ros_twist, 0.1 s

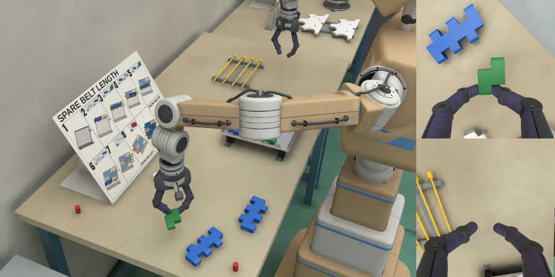R 440 -307 1003, 0 0 -100, -98 18 0, 24, tips 0 -21 146, 0 20 146. L 421 540 934, 1 0 -100, 70 71 1, 12, tips 0 14 145, 0 -14 146. Base. Camera -55 1247 1830, 37 -70 -61, -88 -47 0

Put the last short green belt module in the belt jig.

right_twist: {linear: {x: 0.000, y: 0.000, z: 0.000}, angular: {x: 0.00, y: 0.00, z: 0.00}}
right_gripper: {position: 0.024}
right_thumb: {thumb_x: 0.000, thumb_y: 0.000, thumb_z: 0.000}
right_index: {index_x: 0.000, index_y: 0.000, index_z: 0.000}
left_twist: {linear: {x: -0.067, y: -0.114, z: 0.048}, angular: {x: 0.01, y: 0.02, z: -0.73}}
left_gripper: {position: 0.000}
left_thumb: {thumb_x: 0.000, thumb_y: -0.021, thumb_z: -0.010}
left_index: {index_x: 0.000, index_y: 0.021, index_z: -0.020}
cmd_vel: {linear: {x: 0.000, y: 0.000}, angular: {z: 0.00}}
